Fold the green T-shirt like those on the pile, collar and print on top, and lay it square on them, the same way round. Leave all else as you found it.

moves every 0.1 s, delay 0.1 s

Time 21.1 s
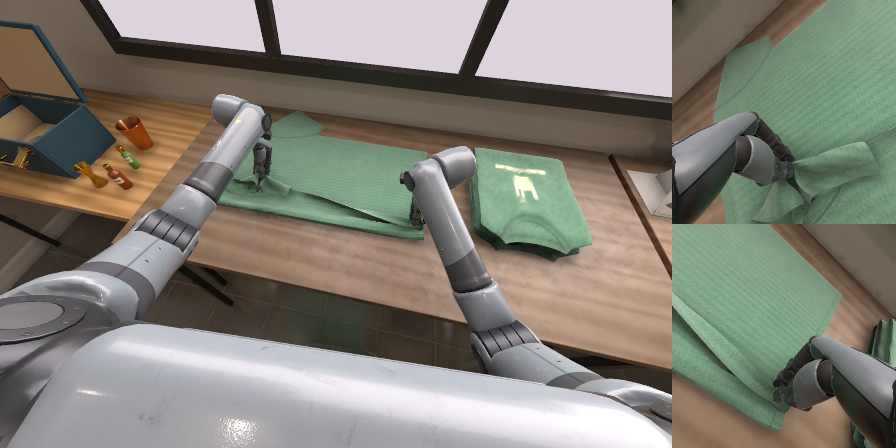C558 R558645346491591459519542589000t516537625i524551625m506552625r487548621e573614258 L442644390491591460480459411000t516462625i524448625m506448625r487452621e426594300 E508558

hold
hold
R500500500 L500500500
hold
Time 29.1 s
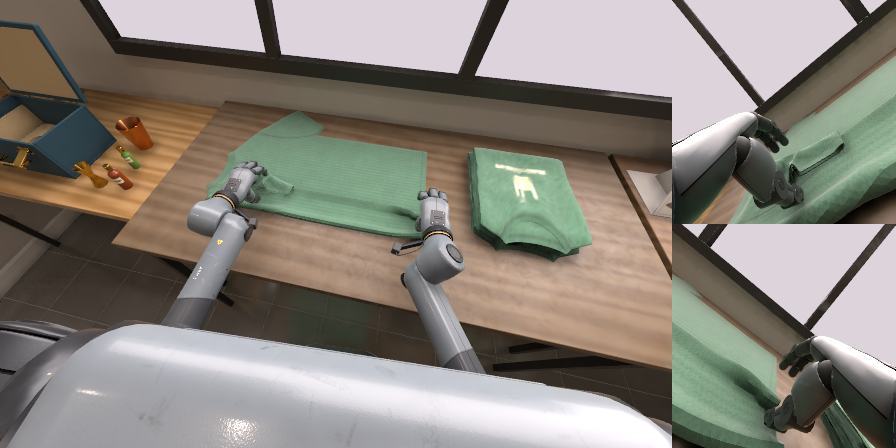C558 R562641349512582556518443580060t517508623i527585625m506585624r484585621e567619215 L442641373512581557483558421060t517491623i527415624m506415625r484415621e421617239 E508558

R501500505 L502501506
R502500509 L504501512
R503501511 L504501516
R503501512 L503500516
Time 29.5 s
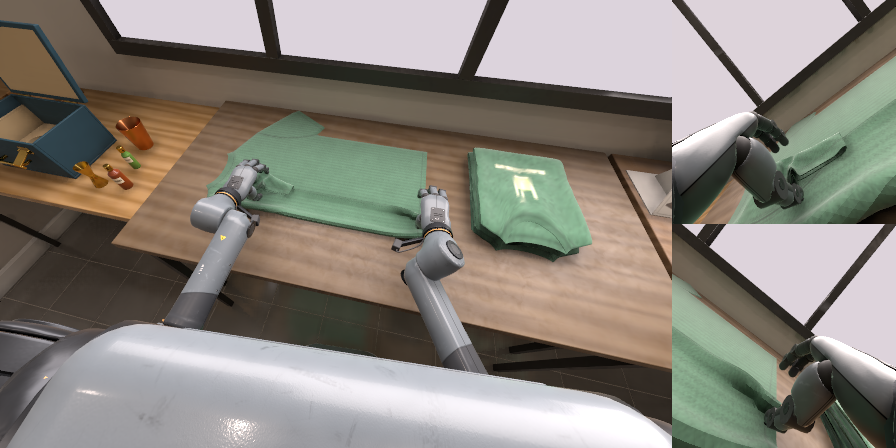C558 R563641352512582556518443580060t517508623i527585625m506585624r484585621e567620218 L443641378512581557483558420060t517491623i527415624m506415625r484415621e422617244 E508558

R502500511 L503500516
R501499510 L502500516
R502500510 L502500517
R503500510 L502499519
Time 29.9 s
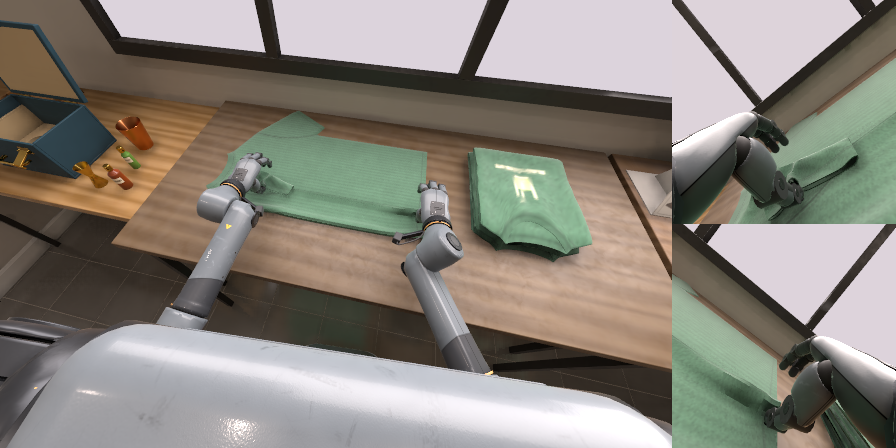C558 R563641356512582556518443580060t517508623i527585625m506585624r484585621e568620222 L444641384512581557483558421060t517491623i527415624m506415625r484415621e423618249 E508558

R503500510 L501499520
R502499510 L500498520
R502499509 L499498520
R502499509 L499498520
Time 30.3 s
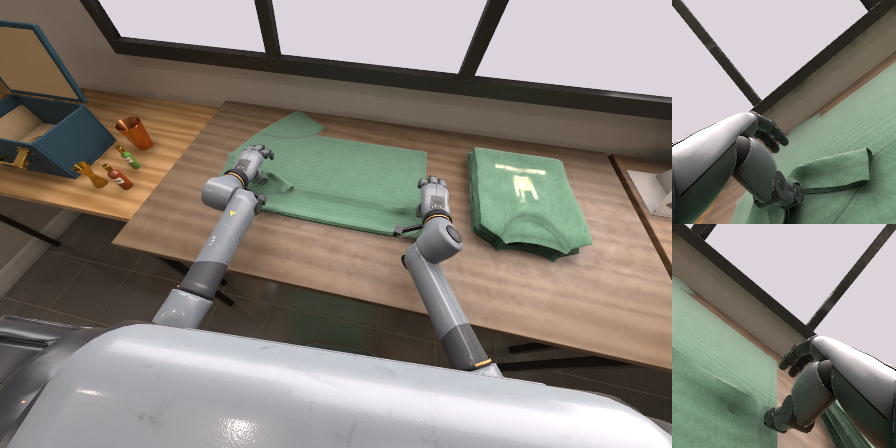C558 R564641361512582556518443580060t517508623i527585625m506585624r484585621e568620226 L444641392512581557483558420060t517491623i527415624m506415625r484415621e424617257 E508558

R502499509e505499510 L499499521
R502500509 L500499521
R502499509 L501499521
R502500508 L501499521
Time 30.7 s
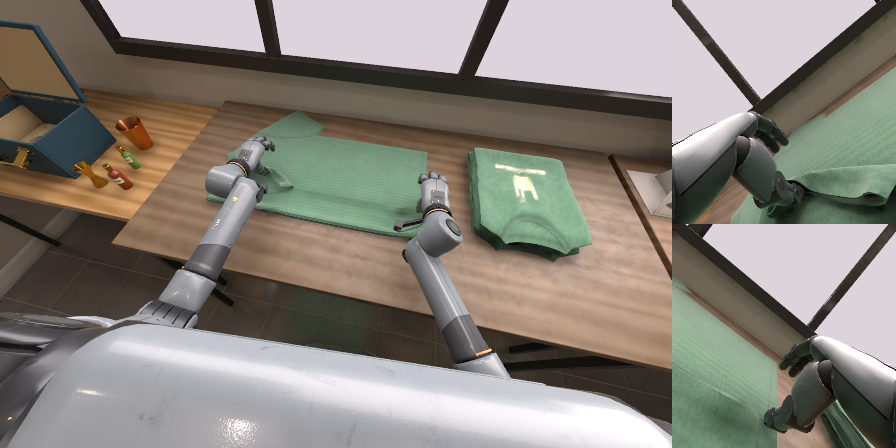C558 R565641365512582556518443580060t517508623i527585625m506585624r484585621e570620230 L444640402512581557483558420060t517491623i527415624m506415625r484415621e424615266 E508558

R502500508 L501500522
R502499508 L501500522
R501499508 L501500522
R501500508 L501499522
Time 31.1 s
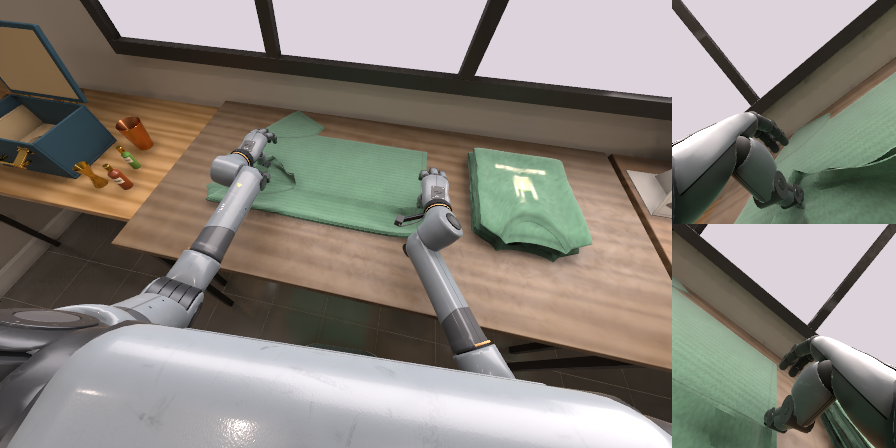C558 R566641368512582556518443580060t517508623i527585625m506585624r484585621e570620233 L445641411512581557483558420060t517491623i527415624m506415625r484415621e426612276 E508558

R501500508 L501500522
R502499509 L502500521
R502497511499500500500 L503500521
R502497513497500501500 L503499521
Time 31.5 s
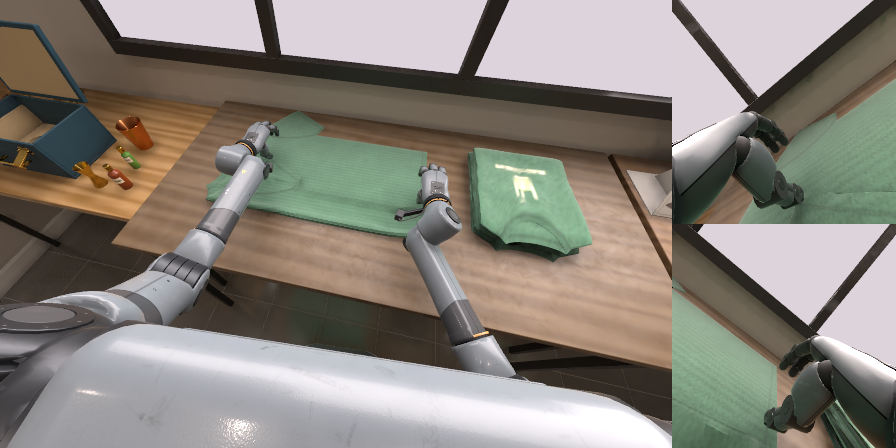C558 R567640373512583555518443581060t517508623i527585625m506585624r484585621e571620238 L446641422512581557483558420060t517491623i527415624m506415625r484415621e429606288 E508558

R502494515495500501500 L503497522497500501500
R502491517494499501500 L504493522494500502500
R503488518493499501500 L504488522493500502500
R503486519493500501500 L504485520493500501500
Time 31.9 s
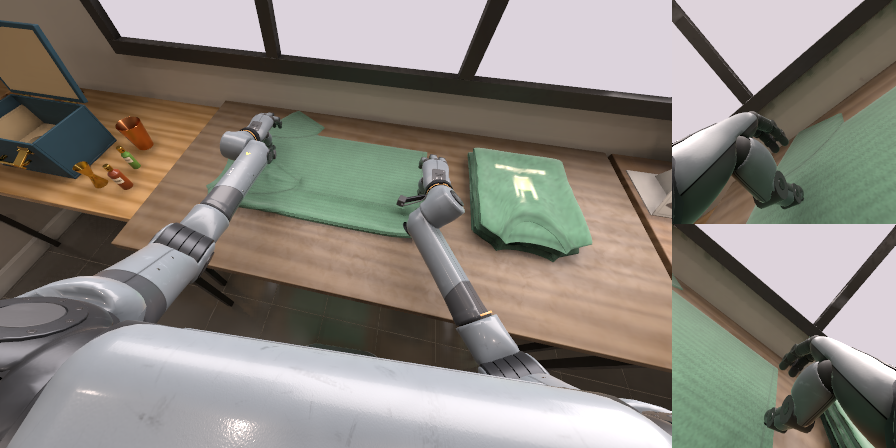C558 R568637380510587548518451585060t517508623i527585625m506585624r484585621e575617248 L447638431511585551482552417060t517491623i527415624m506415625r484415621e432597300 E508558

R503484520494500501500 L505482520492500501500
R502485520495500501500 L504482519493500502500
R501490513497500501500 L503488512496500501500
L501496503498500501500
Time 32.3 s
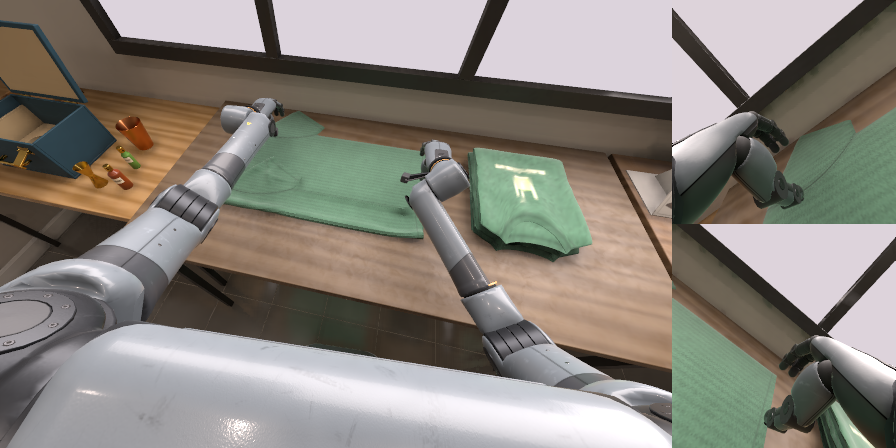C558 R569632387508591542519458589060t517508623i527585625m506585624r484585621e577613258 L449632438509590543481544412060t517491623i527415624m506415625r484415621e436586309 E508558

hold
hold
hold
hold
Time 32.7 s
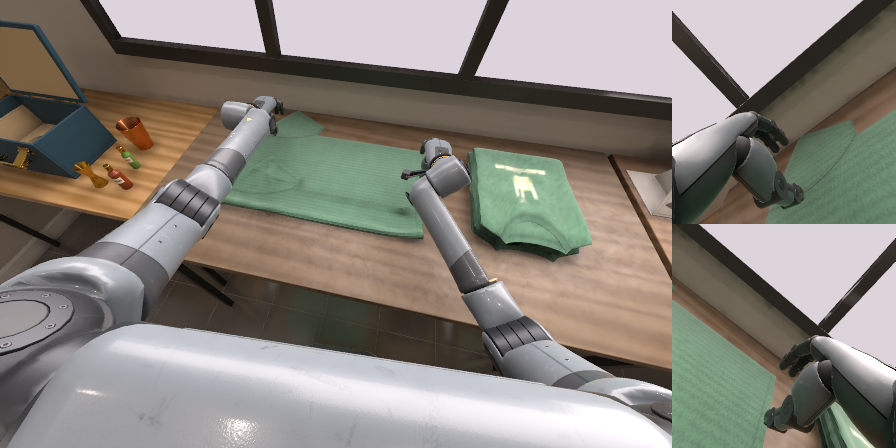C558 R569631387508591542519458589060t517508623i527585625m506585624r484585621e577613258 L449632438509590543481543412060t517491623i527415624m506415625r484415621e436586310 E508558

hold
R501500500
R501500500
hold
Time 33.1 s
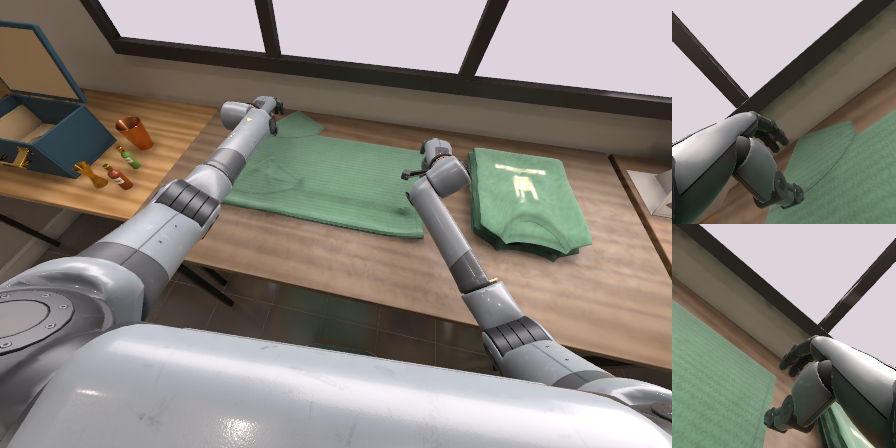C558 R569632388508591542519458589060t517508623i527585625m506585624r484585621e577613258 L449632438509590543481544412060t517491623i527415624m506415625r484415621e436586309 E508558

hold
R499500500 L499500500
R498500499 L498500498 B501500498
R497500497 L496499496 B503500496
R497500496 L496500494500499500500 B505500494
R496500495 L495501493 B507500493
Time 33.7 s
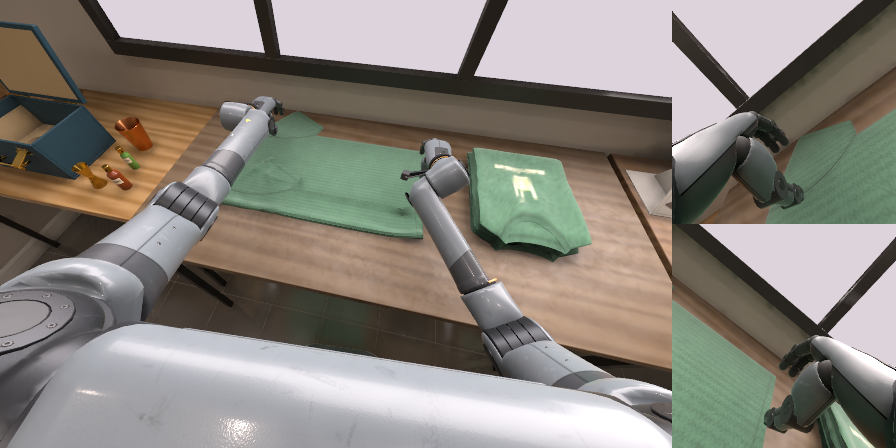C558 R568632387508590542519457588060t517508623i527585625m506585624r484585621e577613258 L448631437509590543481544412060t517491623i527415624m506415625r484415621e434588308 E508558

R494501494499499500500e503501496 L492501491 B508500491
R491500494 L489500488500499500500 B510500489
R490500493500498500500 L487500486500498500500 B511500488
R487500492 L485500485500498499500 B512500487
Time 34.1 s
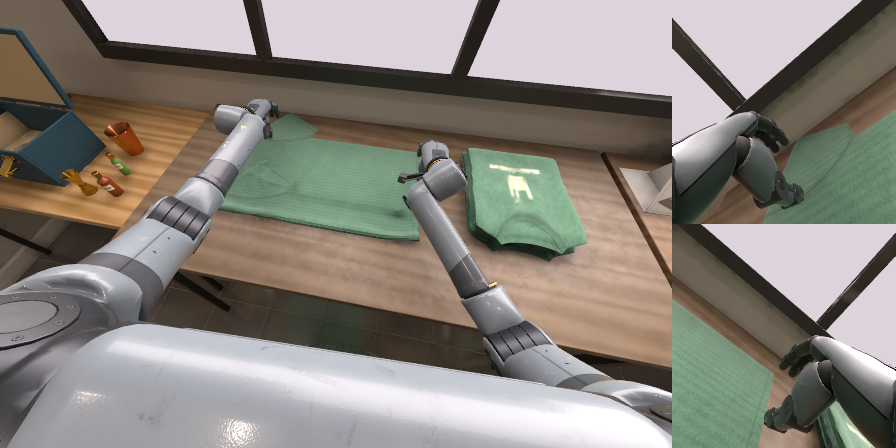C558 R565632384508591541518458589060t517508623i527585625m506585624r484585621e577614256 L444632433508590543482544412060t517491623i527415624m506415625r484415621e429593303 E508558

R486500492500498500500 L481500483500498500500 B513500486
R484500492500497500500 L479500481500498500500 B514500485
R482500491500497500500 L479501479500497500500 B515500484
R481500490500497500500 L478500478500497500500 B515500483
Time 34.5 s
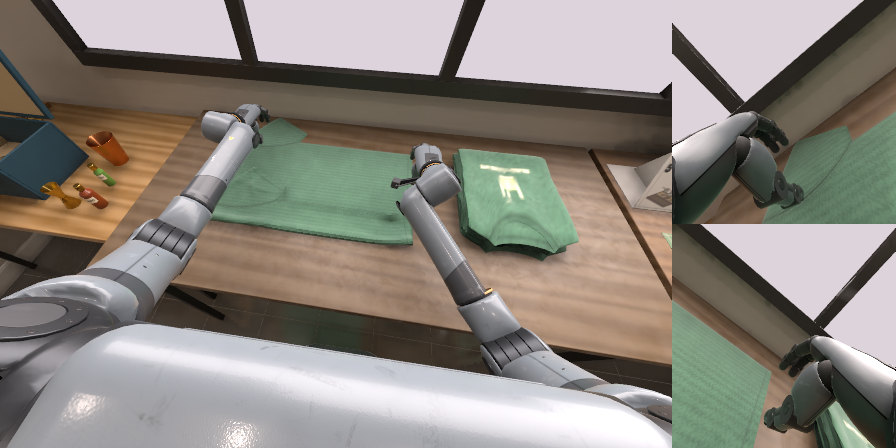C558 R559632381506591542514458589060t517508623i527585625m506585624r484585621e576615253 L436632425507590543486544411060t517491623i527415624m506415625r484415621e422599295 E508558

R481500490500497500500 L477500477500497500500 B516500482
R481500490500497500500 L476500477500497500500 B517500482
R480500490500497500500 L475500476499497500500 B517500482
R479501490500496500500 L474500475499497500500 B516500482
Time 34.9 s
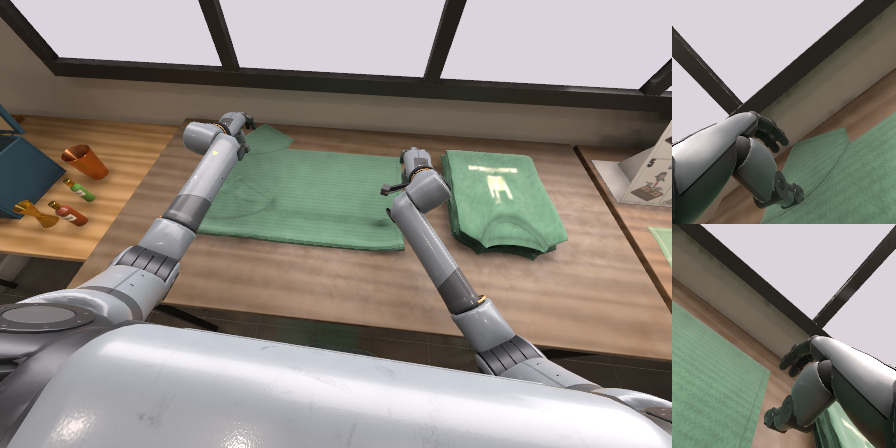C558 R551631377505591542511458590060t517508623i527585625m506585624r484585621e574616251 L427632416505590544489544411060t517491623i527415624m506415625r484415621e416602286 E508558

R479500489500496500500 L474500475500497500500 B516500482
R479499489500496500500 L475500474500496500500 B516500483
R480500490500497500500 L476500475500496500500 B516500484
R480500491500497500500e498501497 L477501476500497500500 B515500484
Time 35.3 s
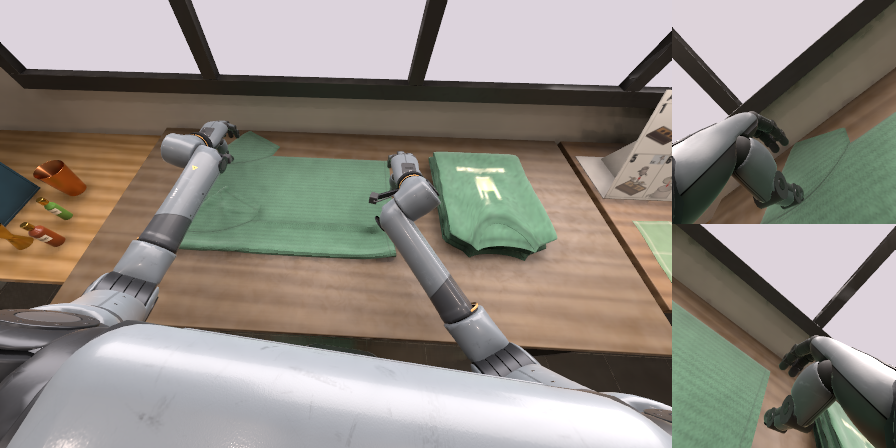C558 R541632372502590542505457590060t517508623i527585625m506585624r484585621e571618248 L414632404502590544495544410060t517491623i527415624m506415625r484415621e408605273 E508558

R481500491500497500500 L478500477500497500500 B514500485
R483500491500497500500 L480500478500497500500 B513500486
R483499491500497501500 L481500479500497500500 B512500487
R484499492500497500500 L482500481500497500500 B511500488
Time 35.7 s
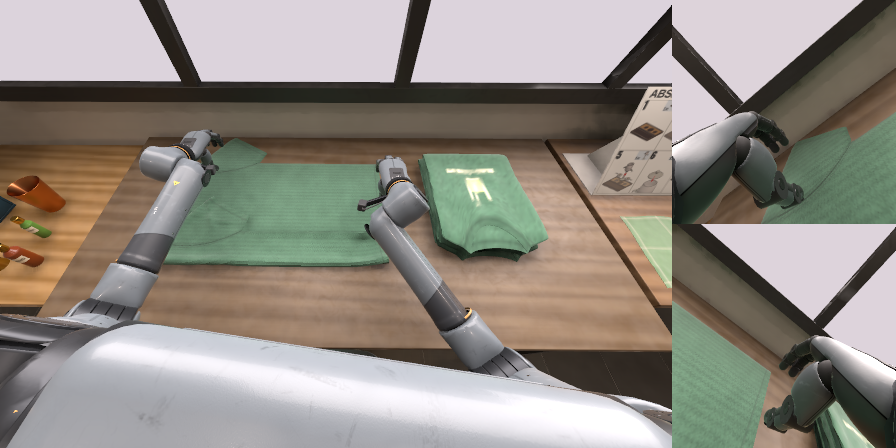C558 R534632369501590543502457590060t517508623i527585625m506585624r484585621e570618246 L406632395500590544498544410060t517491623i527415624m506415625r484415621e405606264 E508558

R486500493499497500500 L484500482 B509500490
R488501495499497500500 L485500484499498500500 B508500492
R488500496500498500500 L487500486499498500500 B506500494
R490499497 L489499489500498500500 B505500495
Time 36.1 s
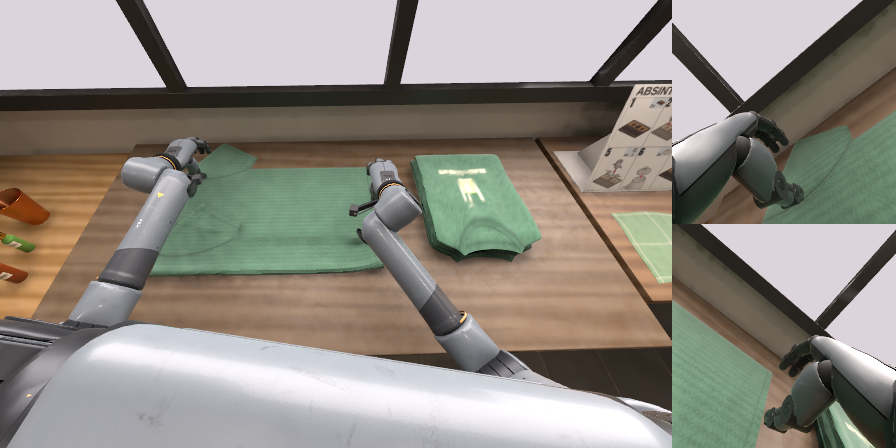C558 R527632366499591542498458591060t517508623i527585625m506585624r484585621e569619245 L399632387499590544502544410060t517491623i527415624m506415625r484415621e402605256 E508558

R493500498500499500500 L491500492
R495500499 L494499495500499500500 B502500499
R496500500500499500500 L495499496500499500500
R496500500500499500500 L496500497
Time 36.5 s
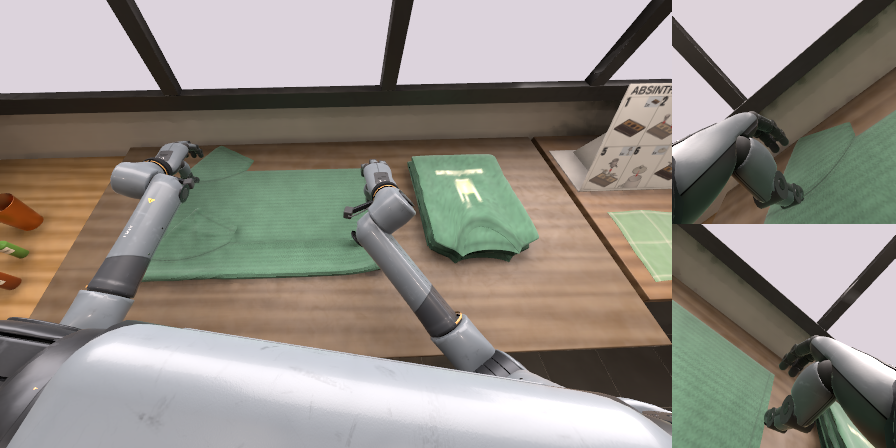C558 R524632365498591542496458591060t517508623i527585625m506585624r484585621e567619246 L394631384498590544504544410060t517491623i527415624m506415625r484415621e400605252 E508558

R498500500
hold
R500500500
L500500500
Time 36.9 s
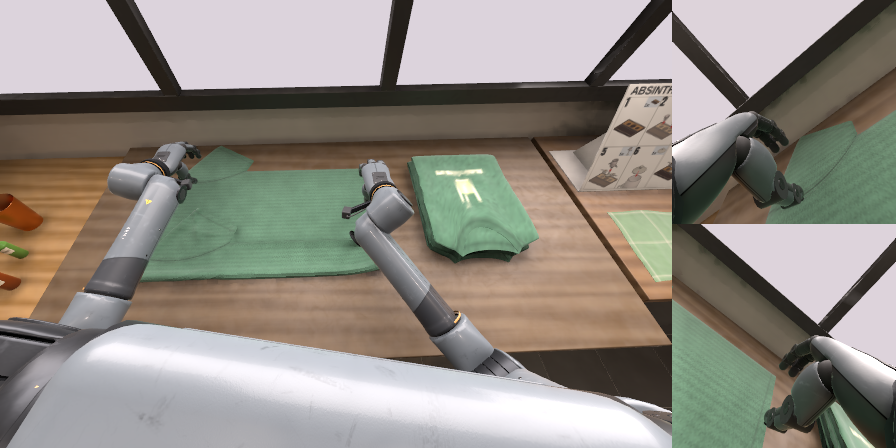C558 R523632365498591542496458591060t517508623i527585625m506585624r484585621e567619246 L394632383498590544504544410060t517491623i527415624m506415625r484415621e400605252 E508558

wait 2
L501500500
L500500500 E501500
E512500
E532500
E549500
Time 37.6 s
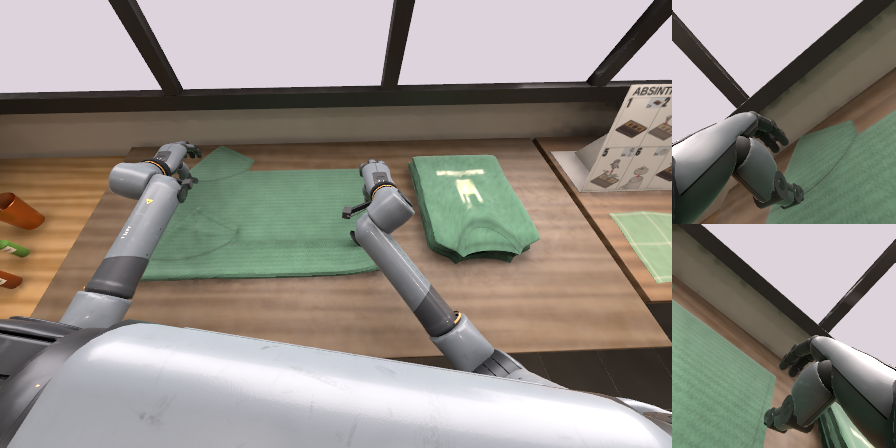C558 R526632365499591542498458591060t517508623i527585625m506585624r484585621e568619244 L397632386499590544502544410060t517491623i527415624m506415625r484415621e401604255 E509558

E547500
hold
hold
hold
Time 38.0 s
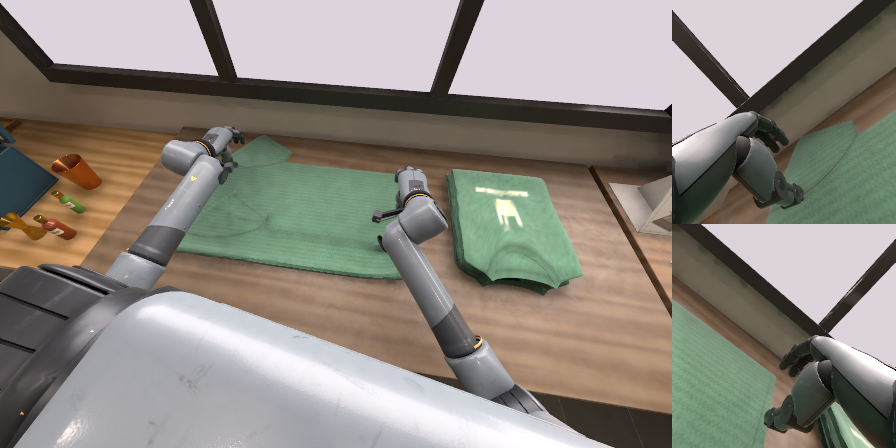C558 R549632358506591542514458590060t517508623i527585625m506585624r484585621e569619232 L426632401506590543486544411060t517491623i527415624m506415625r484415621e406604272 E519558

hold
hold
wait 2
R501500505498500500500t500507500i500495500m500495500r500495500e505498508 L503500505498500500500t500494500i499506500m500505500r500505500
R502500510496500501500t500512500i499489500m500489500r501489500e510495516 L505500512496500501500t500489500i499511500m500511500r501511500
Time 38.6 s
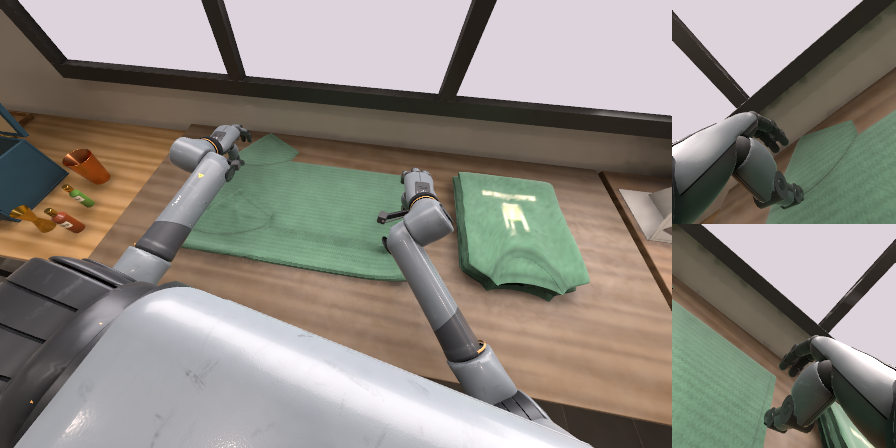C558 R550632358507591541515458590060t517508623i527585625m506585624r484585621e569619233 L427632402507590543485543411060t517491623i527415624m506415625r484415621e407604274 E520558

R503500515495500501500t500504500i500499500m500499500r501494500e513492521 L507500517495500501500t500493500i499508500m500508500r501508500
R503501516495500501500t500509500i500496500m500499500r500495500e509491522 L507500518495500501500t500495500i500503501m500501500r500505500
R503502517494500501500t500502500i500497500m500497500r500498500e505491523 L508500519494500501500t500501500i500501500m500502500
R502502518493500501500t500503500m500495500r500496500e507489526 L508501519493500501500t500497500i500504500m500504500r500503500
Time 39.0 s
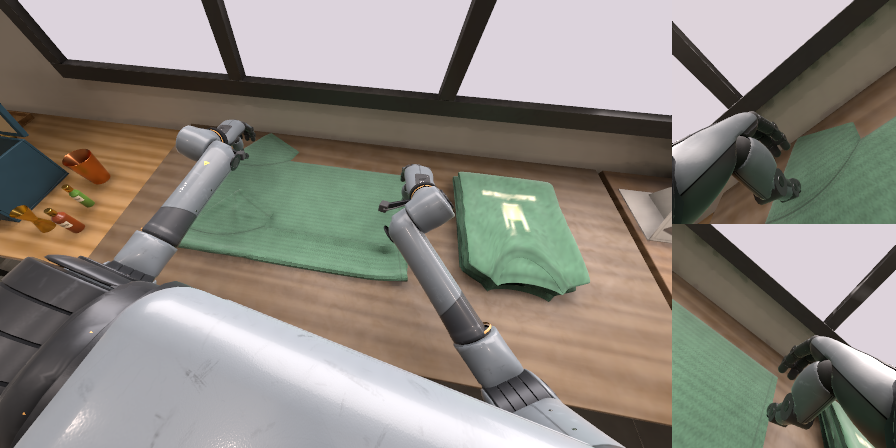C558 R551633364505594534515465593045t517518623i526579625m506580625r485577621e573615242 L430632409506593536485536408044t517483624i526423625m506422625r485424621e408602284 E520558

R502503519493500501500t500502500i500495500m500495500e511486528 L508503520493500501500t500496500
R503504519493500501500t500503500i500498500m500499500e507486527 L508503521492500501500t500493499i500504499m500501499
R504505519492500502500t501511498i500494499m500498499e501487525 L508503521492500502500t500499500i500501500m500501500r500501500
R503506518492500502500t500501500i500498500m500499500e503484526 L508504520492500502500t500497500i500502500m500502500
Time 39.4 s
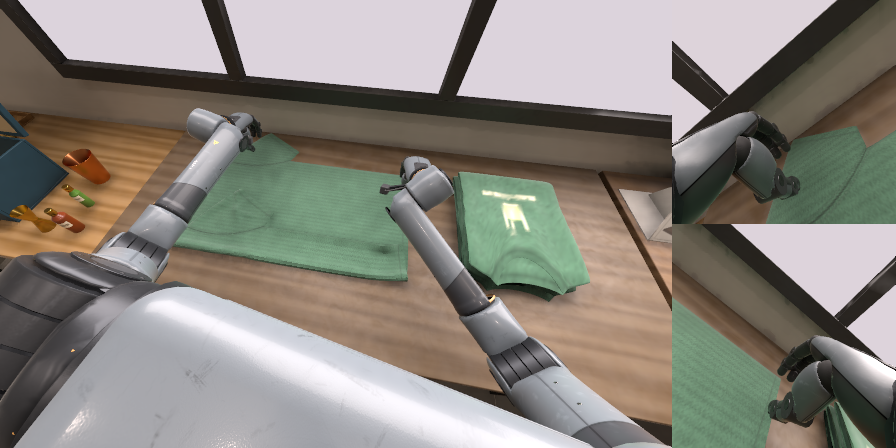C558 R552634372504597524516476596036t517521623i526573625m506575625r485573621e576609254 L434633418504597525484525404035t517478623i526428624m506426624r485427621e413597297 E520558

R502506517492500502500t500498500i500501500m500498500e506482525 L507505519493500501500t501491499i500505500m500504500
R502507517493500501500i500502500e502483524 L506505519493500501500t500501500i500499500m500501500
R502508516493500501500e497485522 L506508517493500501500t500503500m500499500
R501509515493500501500e498484521 L505510516493500501500
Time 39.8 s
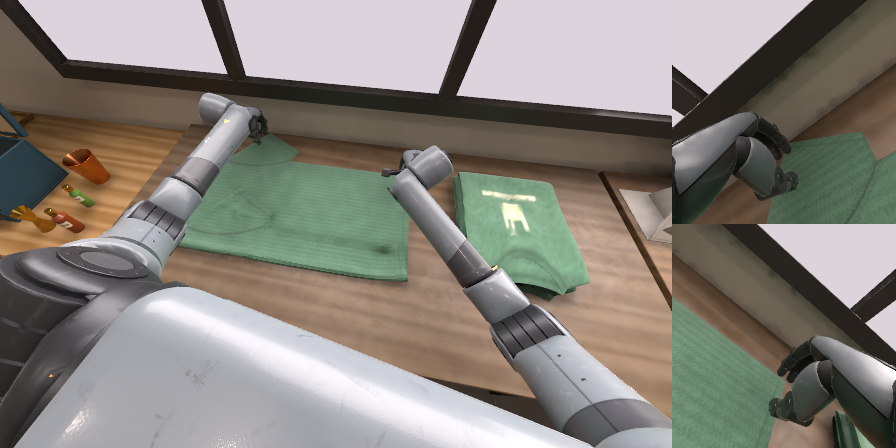C558 R553637378502599513516487598034t517522623i526573625m506573624r485573621e577603262 L436636425502599515484515403027t517474623i526431624m506429624r485427621e419593306 E520558

R502509513494500501500e501483519 L504512514494500502500
R503510512495500501500e502483517 L504512513495500502500
R502510509495500501500e500484515 L504512511495500501500
R501508507496500501500e498487512 L503509508496499501500
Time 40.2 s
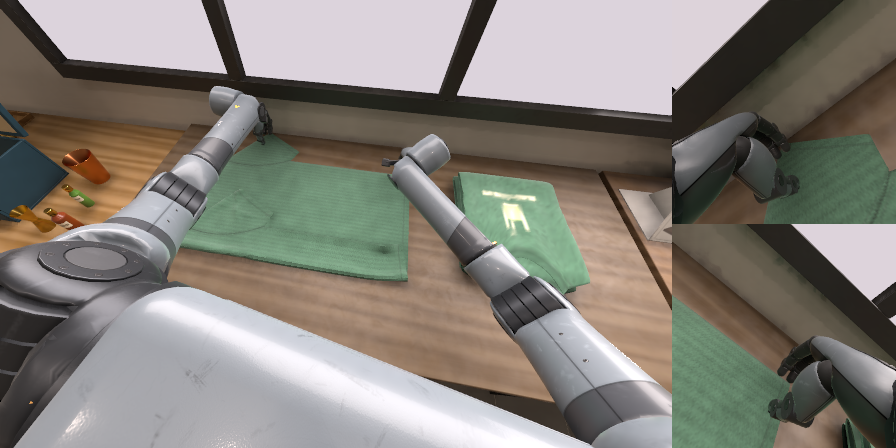C558 R554642384500600503516497599035t517521623i526572624m506573624r485573621e577594272 L438642431501600504483504402035t517479623i526427624m506427625r485427621e432584319 E520558

R500504505 L501505504
hold
hold
hold
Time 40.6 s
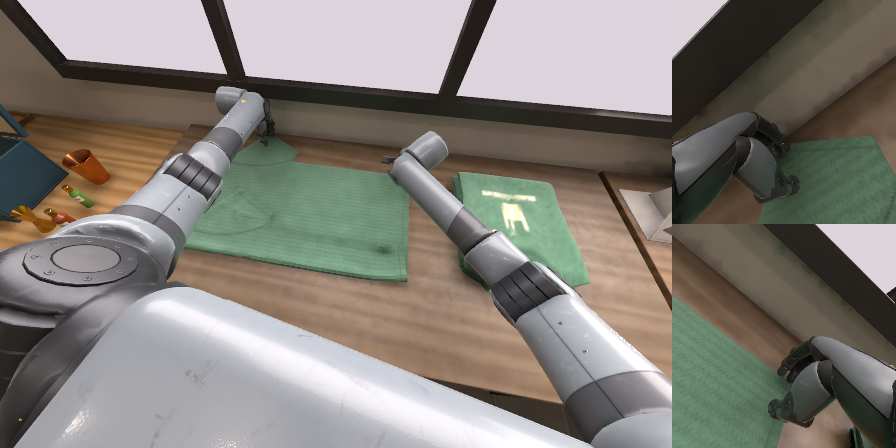C558 R554644386499600500516500599035t517521623i526572624m506573624r485573621e576593274 L439644433500600501484501401035t517479623i526427624m506427625r485427621e436582321 E520558

hold
hold
R500502500 L500502500
R500504499 L500504500
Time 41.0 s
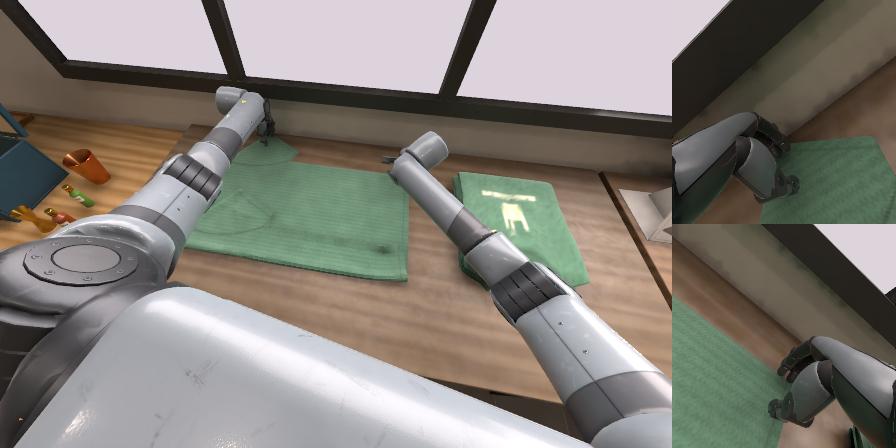C558 R554644386499600500516500599035t517521623i526572624m506573624r485573621e576593274 L439644433500600501484501401035t517479623i526427624m506427625r485427621e436582321 E520558

R500506500 L500505501
R501507500 L501506501
R500507500 L501507501
R500507500 L500507500
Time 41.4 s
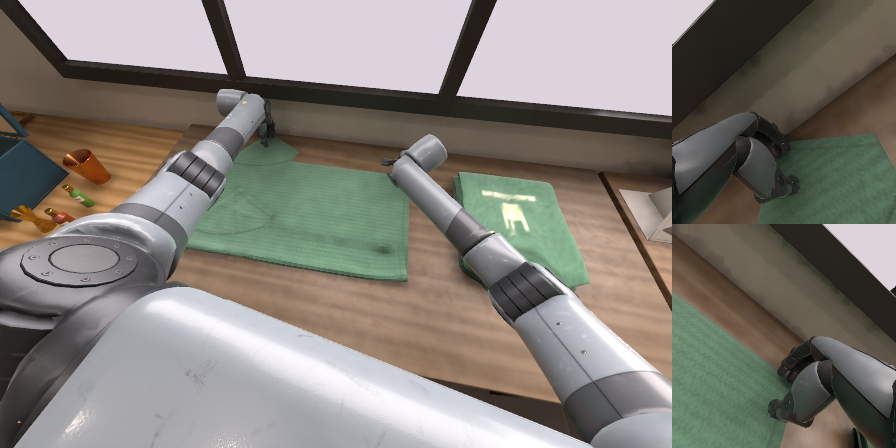C558 R554647386499600500516500599035t517521623i526572624m506573624r485573621e575593274 L439647433500600501484501401035t517479623i526427624m506427625r485427621e438581322 E520558

R500506501 L500505500
R500504500 L500504500
R500503500
R500503500 L500502500
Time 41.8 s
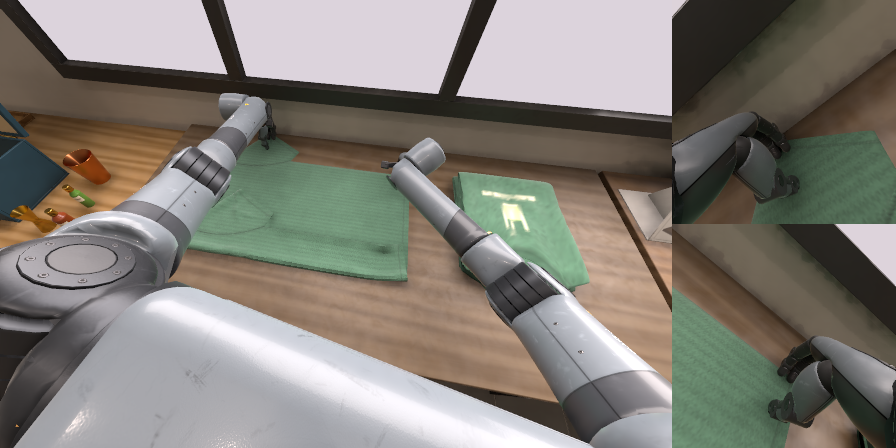C558 R554649386499600500516500599035t517521623i526572624m506573624r485573621e574594275 L439648434500600502484502401035t517479623i526427624m506427624r485427621e440580324 E520558

hold
hold
R500503498t500502500i500498500m500498500r500497500 L500502499t500498500i500502500m500502500r500503500
R500503497t500504500i500496500m500496500r500495500 L500502498t500495500i500504500m500505500r500505500
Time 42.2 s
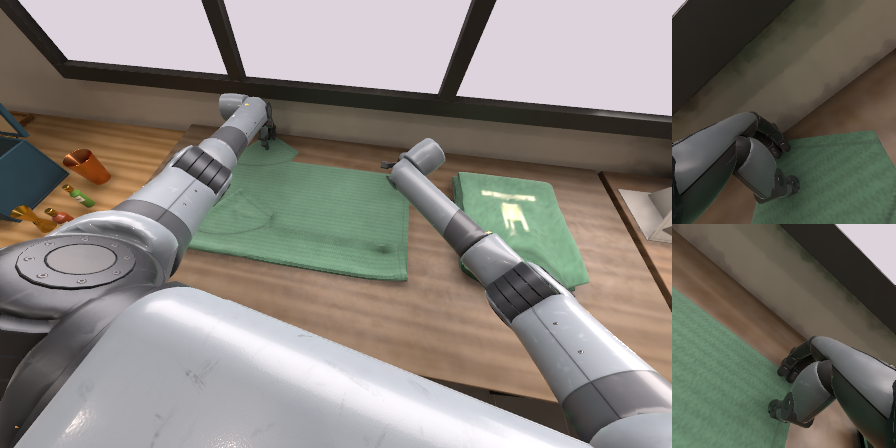C558 R554649386499600500516500599034t517521623i526572624m506572624r485573621e574594274 L439648434500600502484502401035t517479623i526427624m506428624r485427621e440580323 E520558

R499503496m500495500 L499502496
R499503496t500503500i500496500m500495500r500495500 L499502495i500504500m500505500r500505500
R500503496t500503500i500496500m500495500r500495500 L499502496t500497500i500504500m500505500r500505500
R500503496m500496500r500495500 L499502496t500497500r500505500
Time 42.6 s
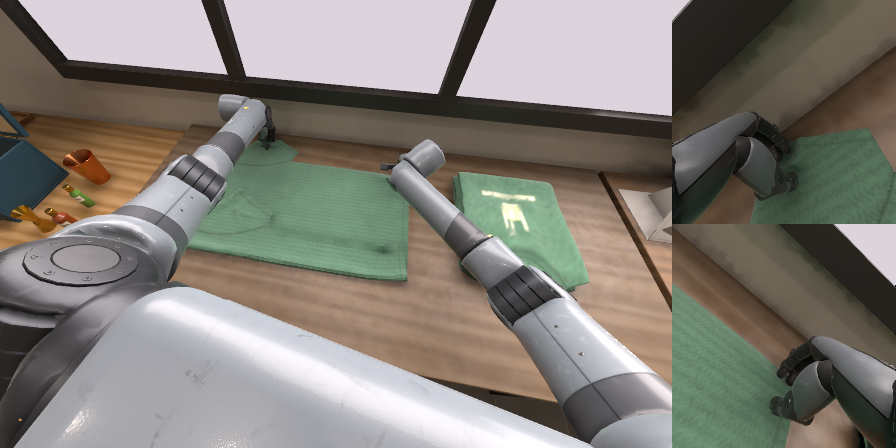C558 R554649385499600500516500599024t517526623i525567624m506566624r486566621e575595273 L439648432500600502484502401024t517474623i525432624m506434624r486434621e436583321 E520558

R500503495t500502501i500496500m500496500r500495500 L499502496i500504500m500505500r500505500
R500503495t500502501i500496500m500496500r500495500 L499502496t500497500i500504500m500504500r500505500
Rm500496500r500495500 L499502497m500504500r500505500
Rt500502500i500496500m500496500r500495500 Lt500497500i500504500m500505500r500505500
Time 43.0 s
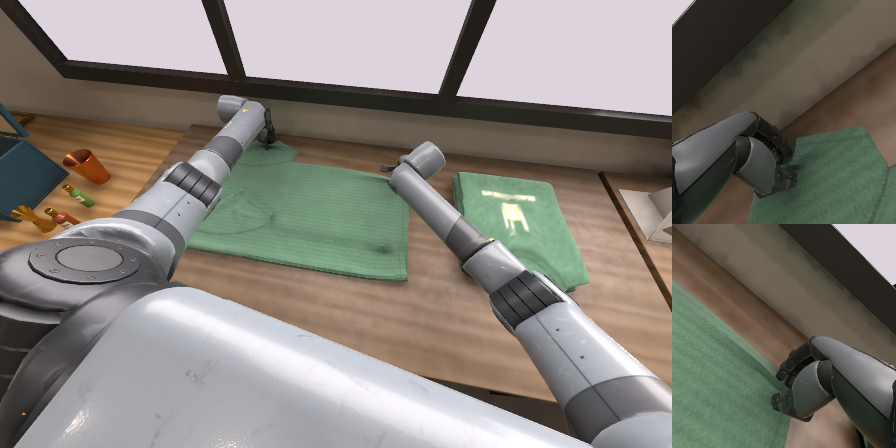C558 R553649383499600501516500599015t517531623i525563624m506562624r486560621e576596272 L438648431500600502484502401016t517470623i525436624m506439624r486440621e434585319 E520558

Rt500503500i500496500m500496500r500495500 Li500504500r500505500
R501503499t500503500i500496500m500496500r500495500 Lt500497500i500504500m500505500r500505500
Rt500504500i500496500m500495500r500495500 Lt500497500i500504500m500505500r500505500
Rt500504500i500496500m500495500r500495500 Lt500496500i500504500m500505500r500505500
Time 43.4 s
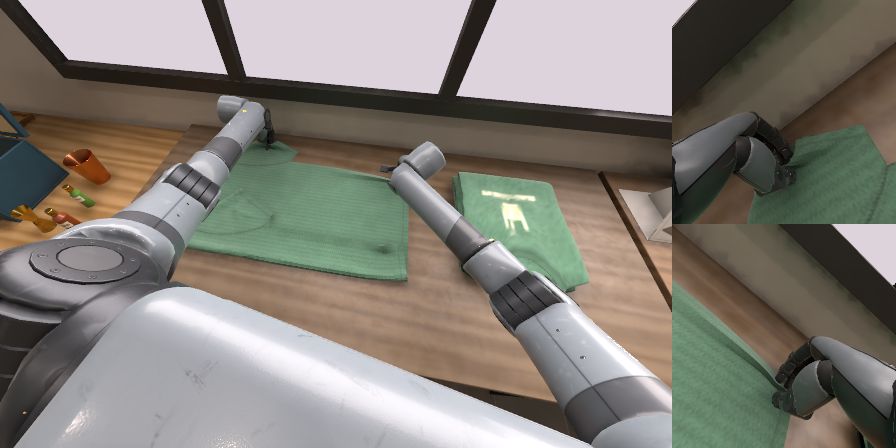C558 R553649383499600500516500599008t516533623i525559624m506557624r487554621e576596272 L438648431500600502484502401009t517468623i525440624m506444624r487446621e434585319 E520558

Rt500504500i500496500m500495500r500495500 Li500504500m500505500r500505500
Rt500505500i500496500m500495500r500495500 Lt500496500i500504500m500505500r500505500
Rt500506500i500495500m500495500 Lt500496500i500504500m500505500
Rt501507500i500495500m500494500 Lt500495500i500505500m500504500
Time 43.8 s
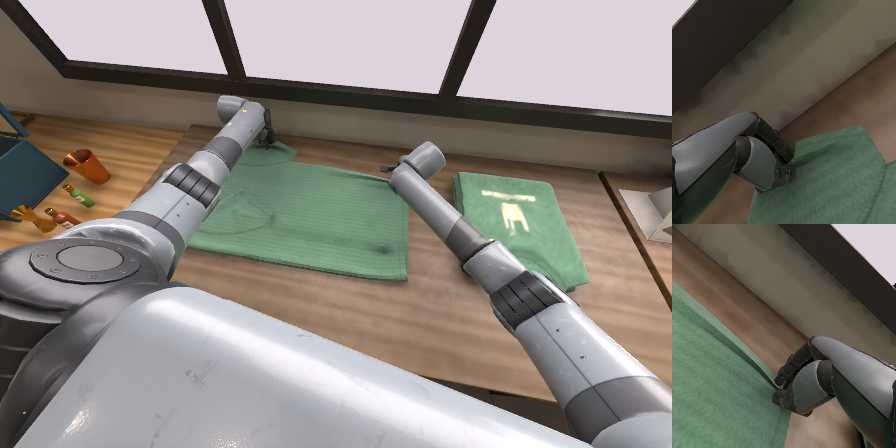C558 R553649383499600500516500599003t516534624i524555625m506553625r487549621e576596272 L438648431500600502484502401002t517465623i524444625m506449625r487451621e434585319 E520558

Rt501502499i499494499r500499500 Lt500495500i500505500
Rt501504499m500498499 Lt500494500i500505500
Rt501510498m500496498 Lt500493500i500506499
Rt501515496i500495498m500496497 Lt500493498i500504499m500503499
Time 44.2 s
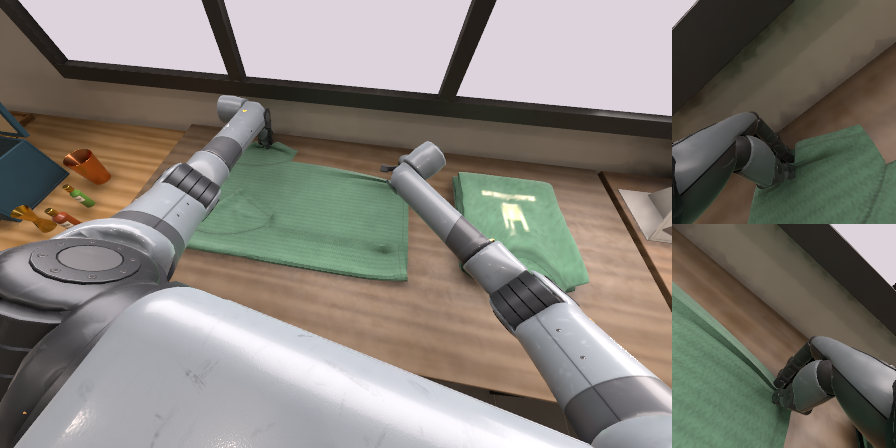C558 R553649383499600501516500599000t516534625i524552625m506550626r487548621e576596272 L438648431500600502484502401000t517464625i524448625m506451625r487452621e434585319 E520558

Rt501516496i500494498 Lt501488496i499507498m500504498
Rm500495497 Lt501486495i499508497m500505498
hold
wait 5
R501501499t502519493i499490496m500492497 L500498498t502480493i499511496m500506497
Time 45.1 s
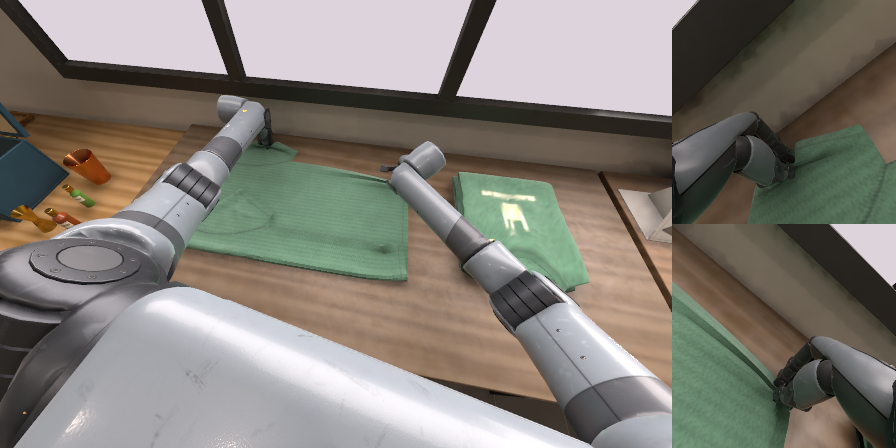C558 R553649383499600501516500599000t516537625i524552625m506551626r487548621e576596272 L438648431500600502484502401000t517463625i524449625m506451625r487452621e434585319 E520558

R500498498501500499500t503524491i499488495m500491496 L499493495501500499500t503476491i499514495m500507496
R500497497502500499500 L498489492502500499500t503475491
R499496496502500500500i499487495 L497487490503500500500
R500495496503500500500 L498485489
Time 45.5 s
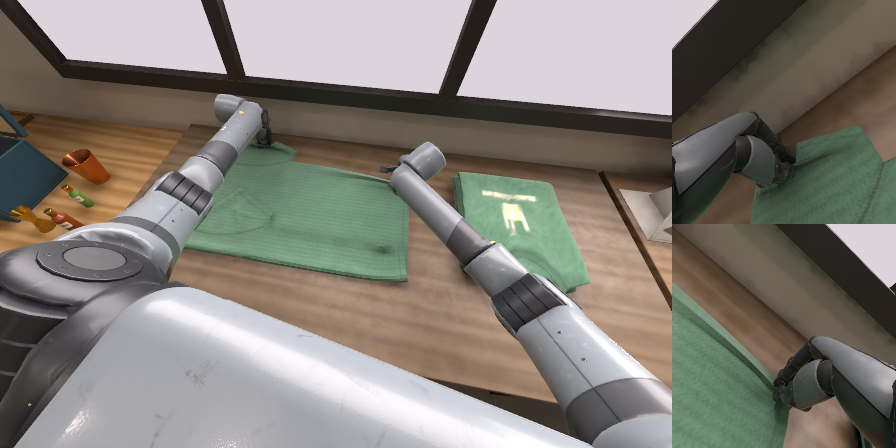C558 R553648382500600502516498599000t516538624i524552625m506551626r487548621e577597270 L438645428500600503484503401000t517463625i524449625m506451625r487452621e427589313 E520558

R500496496503500500500 L498484488502500499500
R500497495503500500500t503524491 L498483486503501499500
R499495495503500499500 L497482484503500499500
R499494494503500499500 L497479483503500499500
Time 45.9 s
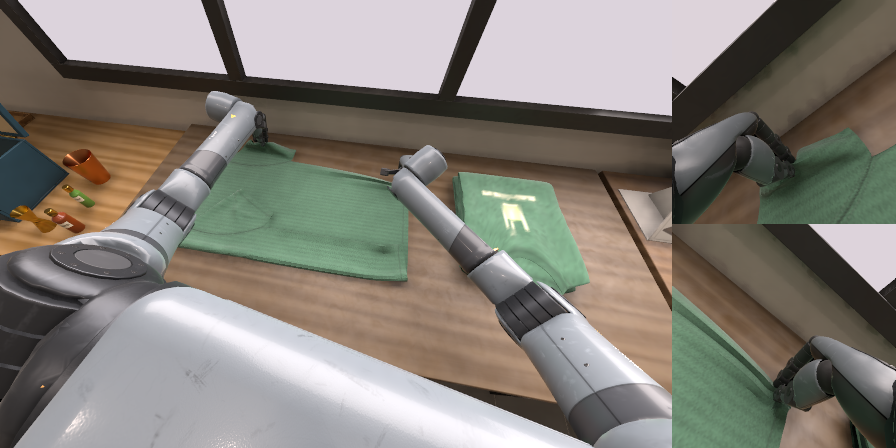C558 R553646380500600507516493598000t516538625i524551625m506551626r487548621e579599267 L437638422501600508484508402000t517462625i524449625m506451625r487452621e419593306 E520558

R499494493503500499500m500491496 L497478481503500499500
R500494492503500500500 L496477478503500500500
R499493492504500500500 L496476476503500500500
R499493492504500499500 L496476474503500499500
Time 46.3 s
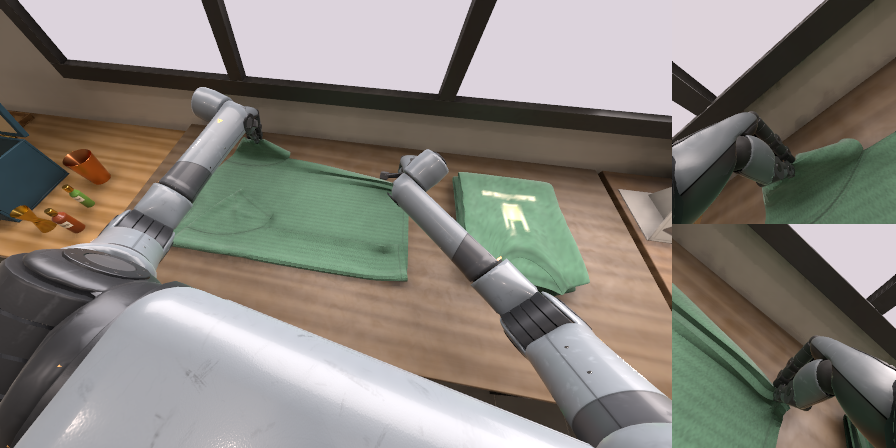C558 R553643378501599511516489598000t516538625i524551625m506551626r487548621e581600264 L436629415501599512484512402000t517462625i524449625m506451625r487452621e413595299 E520558

R499494491503500499500m500491495 L496476473503500499500
R499494491503500500500 L495477472503501499500
R498494491504500500500 L494479471503501499500
R498495491504500499500e507504490 L495482469504500499500
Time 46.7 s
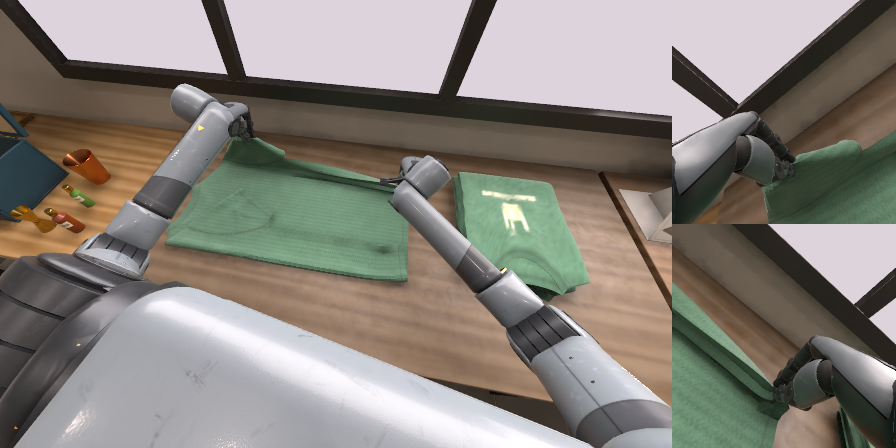C558 R552640374502599517516483597000t516538625i524551625m506551626r487548621e583603258 L433618402503598519484519403000t517462625i524449625m506451625r487452621e403596285 E520558

R499497490504500499500 L495487468504500499500
R499499490504500499500 L495497469503500499500
R498501490504500499500 L495506470503500499500
R498503491504500500500 L494514470503500499500
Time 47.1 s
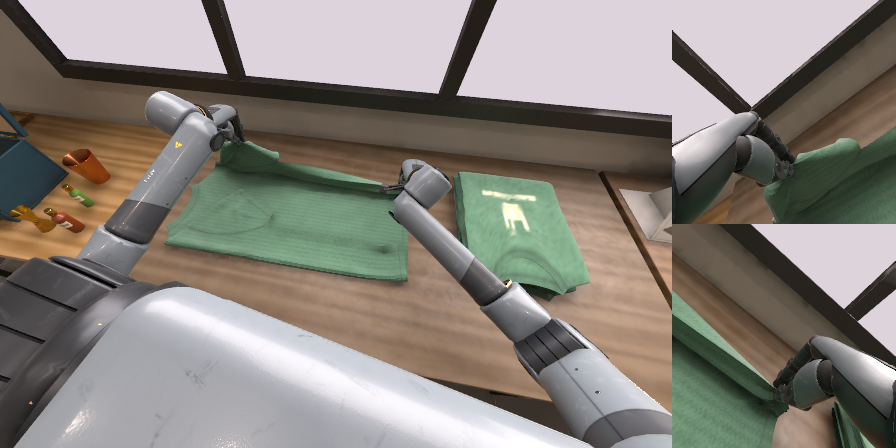C558 R552638371503597522516477596000t516538625i524551625m506551626r487548621e585605255 L431613391504597524484524404000t517462625i524449625m506451625r487452621e399597274 E520558

R499504491504500500500 L494518470503500500500
R499504491504500499500 L495520471504500500500
R499505491504500499500 L496521472504500499500
R499505492504500500500 L496522474503500499500
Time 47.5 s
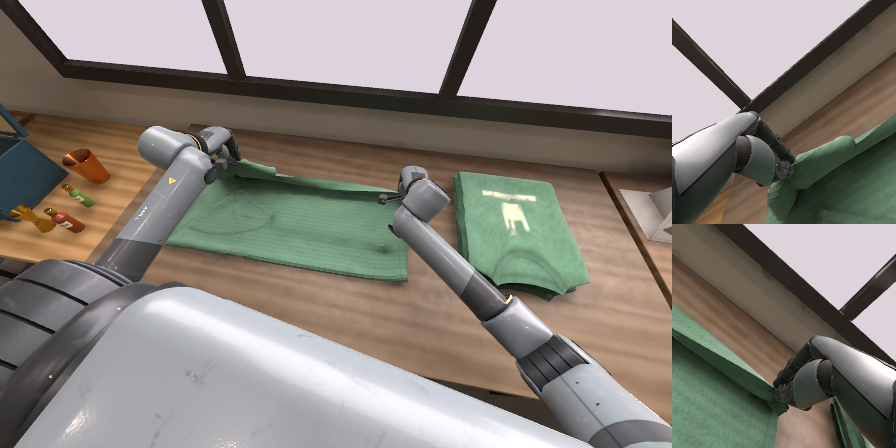C558 R551640366505596529516471594000t516538625i524551625m506551626r487548621e586608248 L429621376505595530485531406000t517462625i524449625m506451625r487452621e400602253 E520558

R499506493503500499500 L496522475503500499500
R499505493503500499500 L496522477503500500500
R498505493503500500500 L497521479503500500500
R499505494503500500500 L498519481503500499500
